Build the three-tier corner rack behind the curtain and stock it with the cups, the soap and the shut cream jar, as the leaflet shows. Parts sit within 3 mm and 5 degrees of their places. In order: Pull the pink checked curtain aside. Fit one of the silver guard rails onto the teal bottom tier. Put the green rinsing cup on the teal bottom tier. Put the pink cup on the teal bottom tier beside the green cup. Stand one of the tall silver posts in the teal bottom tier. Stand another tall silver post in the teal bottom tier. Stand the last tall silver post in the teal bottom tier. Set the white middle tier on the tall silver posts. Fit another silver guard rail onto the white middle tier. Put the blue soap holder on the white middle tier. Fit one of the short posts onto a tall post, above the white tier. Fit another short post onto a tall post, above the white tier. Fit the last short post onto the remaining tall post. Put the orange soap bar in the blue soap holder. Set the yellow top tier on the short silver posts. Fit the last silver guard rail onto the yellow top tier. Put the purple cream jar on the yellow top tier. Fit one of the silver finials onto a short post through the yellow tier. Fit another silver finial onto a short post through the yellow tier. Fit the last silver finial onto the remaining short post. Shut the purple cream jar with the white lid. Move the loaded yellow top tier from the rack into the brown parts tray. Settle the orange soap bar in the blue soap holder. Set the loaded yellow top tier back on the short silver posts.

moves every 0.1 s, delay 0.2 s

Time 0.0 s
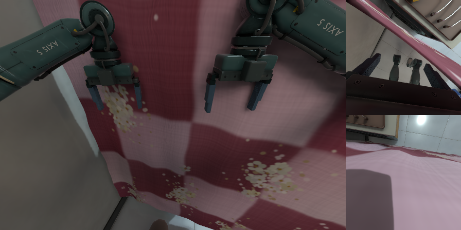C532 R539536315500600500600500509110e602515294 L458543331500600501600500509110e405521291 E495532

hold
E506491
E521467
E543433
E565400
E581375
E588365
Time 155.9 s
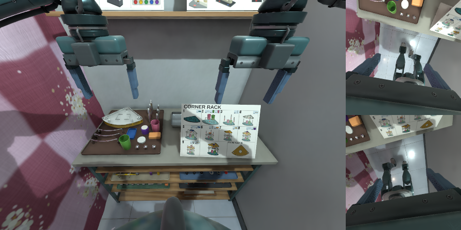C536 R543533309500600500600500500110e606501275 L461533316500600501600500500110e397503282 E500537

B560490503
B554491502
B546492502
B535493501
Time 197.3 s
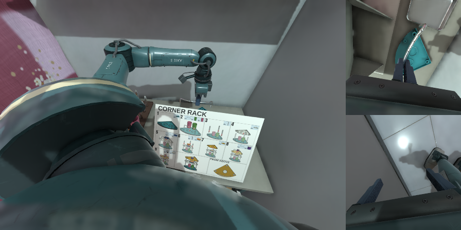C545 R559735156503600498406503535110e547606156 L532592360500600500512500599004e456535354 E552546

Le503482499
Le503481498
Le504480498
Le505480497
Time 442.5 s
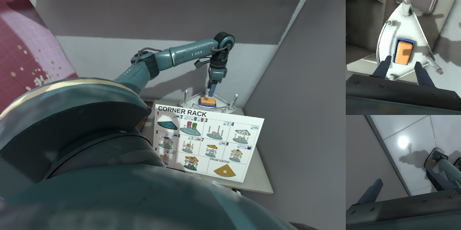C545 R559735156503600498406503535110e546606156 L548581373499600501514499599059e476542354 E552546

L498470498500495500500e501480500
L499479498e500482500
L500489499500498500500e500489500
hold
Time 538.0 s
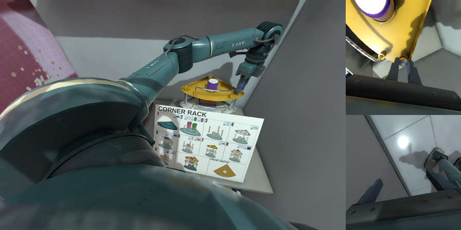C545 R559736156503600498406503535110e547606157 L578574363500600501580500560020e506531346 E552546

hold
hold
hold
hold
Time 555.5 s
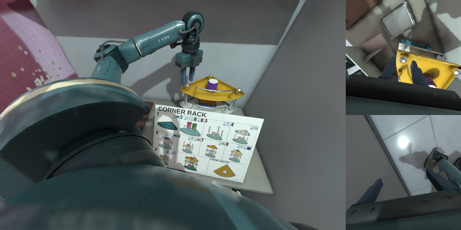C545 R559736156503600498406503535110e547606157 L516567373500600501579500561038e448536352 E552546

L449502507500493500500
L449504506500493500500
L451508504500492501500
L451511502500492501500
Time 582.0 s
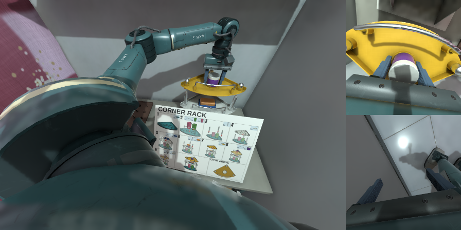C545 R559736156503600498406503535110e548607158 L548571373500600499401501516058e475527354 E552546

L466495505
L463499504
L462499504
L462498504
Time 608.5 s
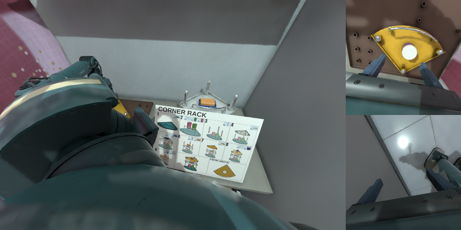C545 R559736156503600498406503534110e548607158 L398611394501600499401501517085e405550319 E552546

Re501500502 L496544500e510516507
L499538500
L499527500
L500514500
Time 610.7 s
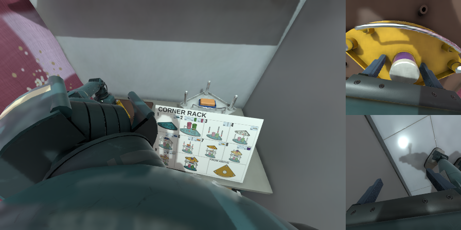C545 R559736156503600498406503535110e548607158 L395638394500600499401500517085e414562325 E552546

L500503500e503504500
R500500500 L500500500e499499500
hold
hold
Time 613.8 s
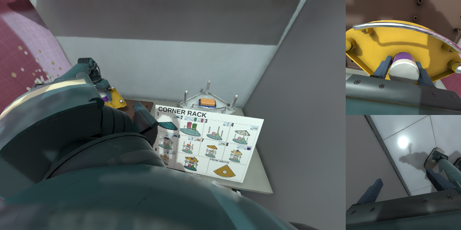C545 R559736156503600498406503534110e548607158 L397610395500600500401500516058e407555320 E552546

L521472497
L527475496e499501498
L531476496e499498499
L532477496e497489500
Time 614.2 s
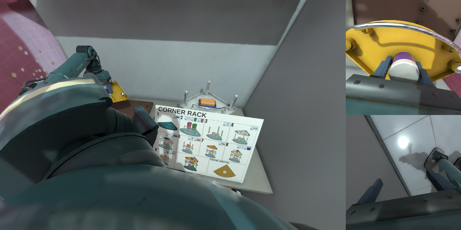C545 R559736156503600498406503534110e548607158 L404597394500600500401500516058e406551319 E552546

Re501500501 L532479495e497483500
L532480495e498482501
L531480496e500485503
L531479496e501486505
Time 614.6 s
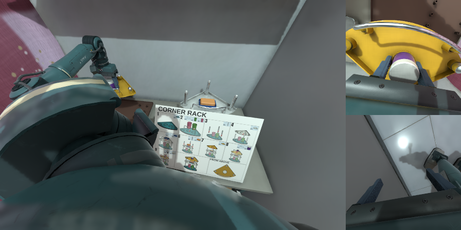C545 R559736156503600498406503535110e547607157 L418588392500600500401500516058e405548319 E552546

L532479496e503488507
L534479495e504487508
L534480495e505489509
L533482496
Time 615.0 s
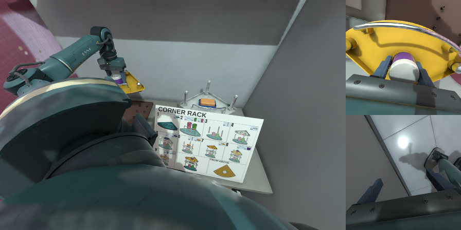C545 R559736156503600498406503535110e548607158 L431579390500600500401500516058e405542320 E552546

L533485496
L534488495
L536490495
L538490494
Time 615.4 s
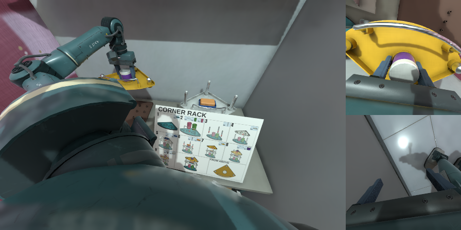C545 R559736156503600498406503535110e548607158 L446573388500600500401500516058e408539325 E552546

L536491495
L523494497
hold
L500499499
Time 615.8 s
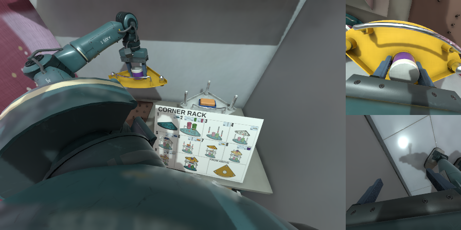C545 R559736156503600498406503535110e548607158 L461569386500600499401500517058e412537330 E552546

hold
L502498500
L515495498
L529492496
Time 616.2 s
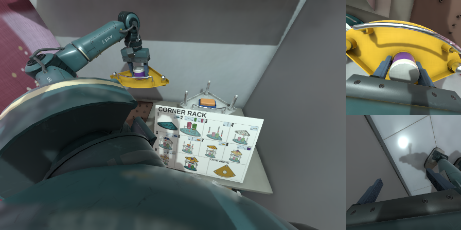C545 R559736156503600498406503535110e548607158 L461569385500600499401500517058e413536331 E552546

L536492496
L537494496
L538496495
L538496494
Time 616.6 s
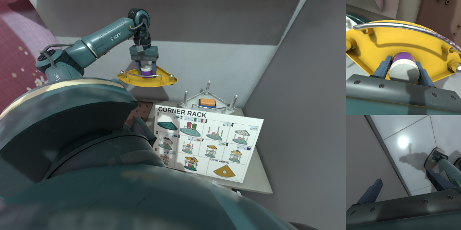C545 R559736156503600498406503535110e548607158 L473567384500600499401500516058e418535336 E552546

L538497494
L538498494
L539499494
L539499495
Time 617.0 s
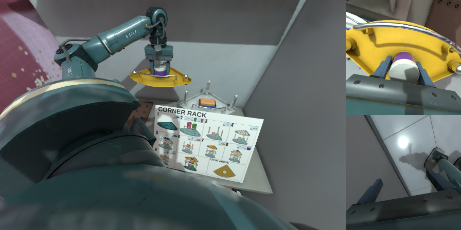C545 R559736156503600498406503535110e548607158 L489566382500600499401500516058e427533342 E552546

L538499496
L537499496e527493511
L536500496e527492510
L536501496
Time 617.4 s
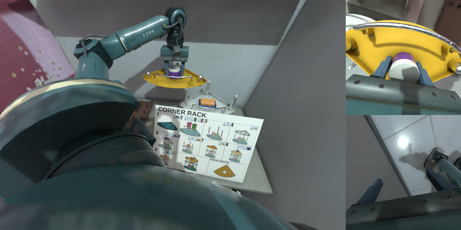C545 R559736156503600498406503535110e548607158 L506566380500600499401500516058e438532348 E552546

L536501496
L537499496
L537499496
L537500495
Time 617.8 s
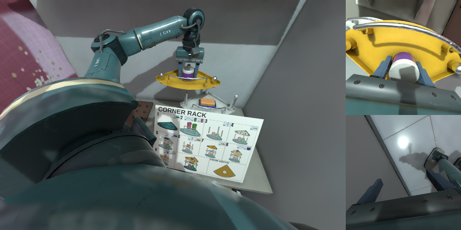C545 R559736156503600498406503535110e548607158 L521567378500600499401500516058e450529352 E552546

L537501495
L537501495
L536504496
L533507496
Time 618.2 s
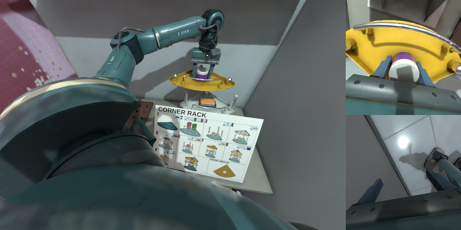C545 R559736156503600498406503535110e548607158 L537567376500600499401500516058e464528354 E552546

L522511497
L510512498
L502508499
hold
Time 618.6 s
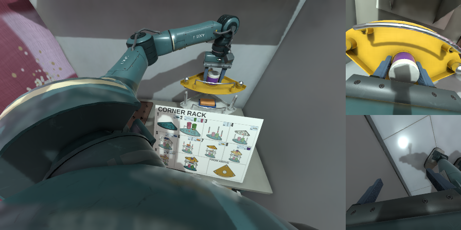C545 R559736156503600498406503535110e548607158 L548571375500600499401500516058e476529354 E552546

hold
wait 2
L500501499
L500503498500501500500
L501505497
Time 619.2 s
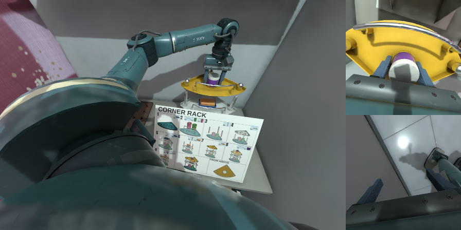C545 R559736156503600498406503535110e548607158 L549573375500600499401500517058e477530354 E552546

L501504498
L501502499
hold
hold
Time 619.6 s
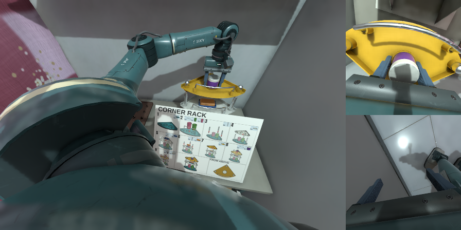C545 R559736156503600498406503535110e548607158 L549575374500600499402500517058e476530354 E552546

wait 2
L499499499
L499500499
hold
L500501500
L500501499
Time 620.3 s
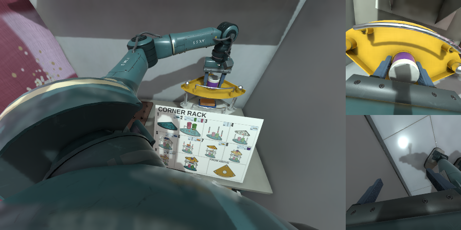C545 R559736156503600498406503535110e548607158 L549576374500600499402500517058e476531354 E552546

L500501499
L500501500
L500501500
L500501500
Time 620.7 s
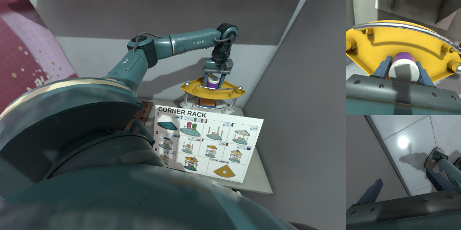C545 R559736156503600498406503535110e548607158 L549576373500600499402500517058e476531354 E552546

L500501499
L500501499
L500501499
L501501500
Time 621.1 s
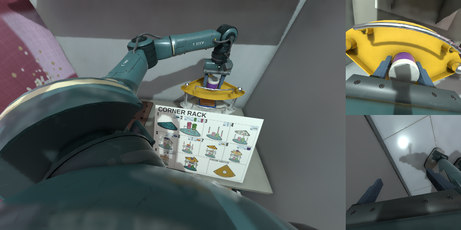C545 R559736156503600498406503535110e548607158 L549577374500600499402500517058e476531354 E552546

L500501500
L500501499
L499501499
L500501499
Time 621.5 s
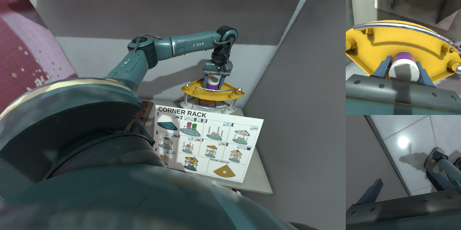C545 R559736156503600498406503535110e548607158 L549578373500600499402500517058e476532354 E552546

L500501499
L500502499
L500502500
L500503500
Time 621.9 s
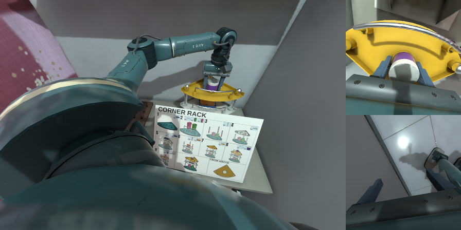C545 R559736156503600498406503535110e548607158 L549579373500600500401500517058e476532354 E552546

L500499500
hold
hold
hold
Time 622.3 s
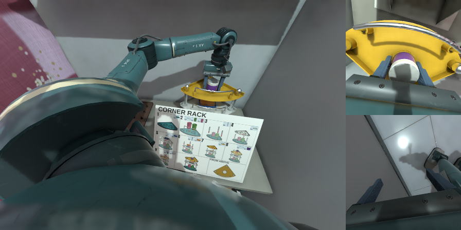C545 R559736156503600498406503535110e548607158 L549579373500600499402500517058e476532354 E552546

hold
hold
hold
hold
L499499500
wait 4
L500499501
hold
L500499501
hold
hold
L500500500500500500524
hold
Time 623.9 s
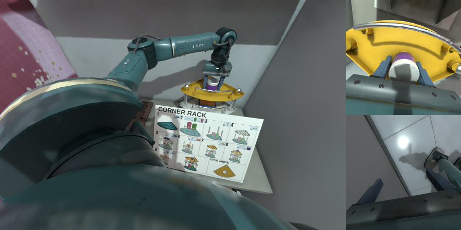C545 R559736156503600498406503535110e548607158 L549579374500600499402500517058e476532355 E552546

hold
hold
hold
hold
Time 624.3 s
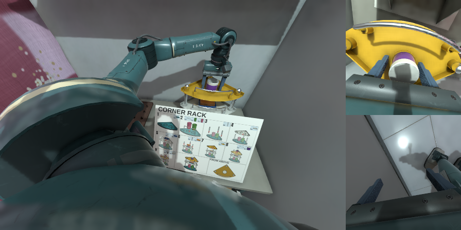C545 R559736156503600498406503535110e548607158 L549579374500600499401500517076e476532355 E552546

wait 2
L500491500
L500480500
L500466501
L497458502
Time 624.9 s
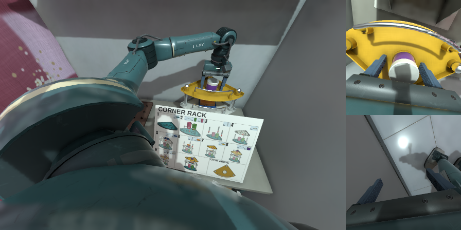C545 R559736156503600498406503535110e548607158 L549578374500600499401500517082e476532354 E552546

L489463502500499500500
L479476503500498500500
L467490506500498500500
L458498508500498500500
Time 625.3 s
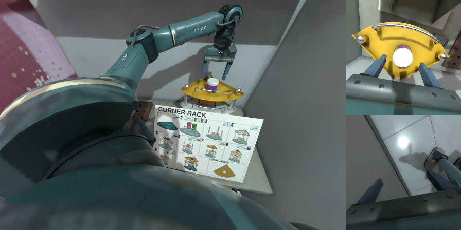C545 R559736156503600498406503535110e548607158 L547563374500600499401500517082e476526354 E552546

L454501510500498500500
L453501510500498500500
L454501509500498501500
L454501507500498501500
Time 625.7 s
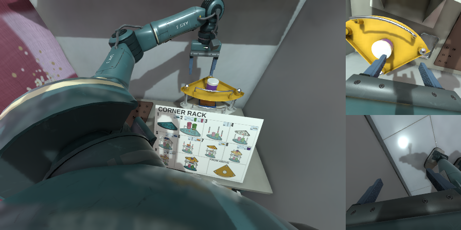C545 R559736156503600498406503535110e548607158 L531560378501600500401501514082e462527354 E552546

L453500507500497500500
L452500508
L453501509499498500500
L456503509499498501500
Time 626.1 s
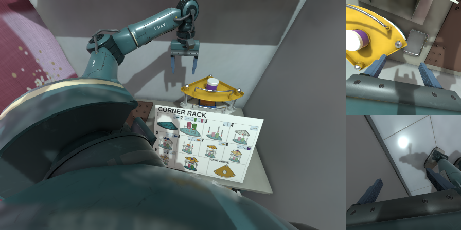C545 R559736156503600498406503535110e548607158 L511561381500600500401500510082e445530351 E552546

L459508510500497501500
L461514511500497500500
L468524512500497500500
L475534513500496500500
